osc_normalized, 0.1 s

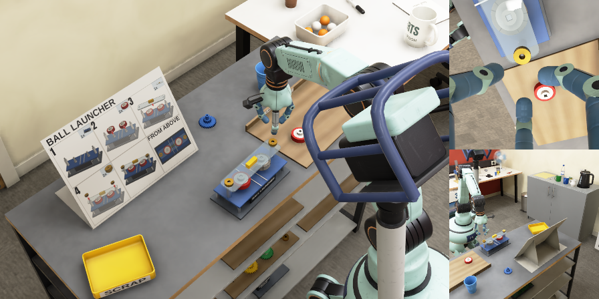R 388 -202 192, 0 0 -100, 45 -89 0, 37, tips 0 -31 146, 21 12 145, -21 12 145. Base. Camera -67 864 1367, 34 -58 -75, -87 -49 -2

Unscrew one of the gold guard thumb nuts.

[0.001, -0.002, -0.019, -0.002, 0.001, -0.261, 0.38, 0.000, -0.020, 0.013, 0.033, 0.020, 0.012, -0.033, 0.020, 0.012, 0.000, 0.000, 0.000]
